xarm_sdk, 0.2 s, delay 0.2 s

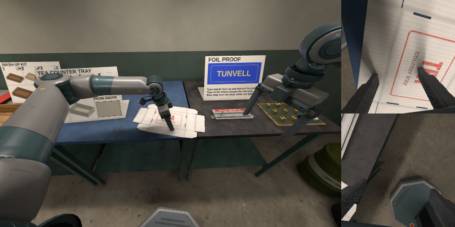R 449 -302 192, 0 0 -100, -90 -44 0, 128. L 579 53 17, 8 -25 -97, 95 30 1, 79. Base. Head 6 43. Camera 137 7 509, 73 7 -68, 10 -100 0
right.set_servo_cartesian([448.7, -301.9, 191.8, 179.8, 0.1, -63.8])
right.set_gripper_position(850)
left.set_servo_cartesian([579.0, 53.0, 17.0, 179.6, 15.1, 107.3])
left.set_gripper_position(524)
base.move(0.0, 0.0, 0.0)
head.move(5.5, 43.0)

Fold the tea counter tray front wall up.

right.set_servo_cartesian([448.9, -302.1, 192.1, 179.8, 0.1, -63.8])
left.set_servo_cartesian([567.6, 51.3, 14.1, 180.0, 14.9, 108.4])
left.set_gripper_position(529)
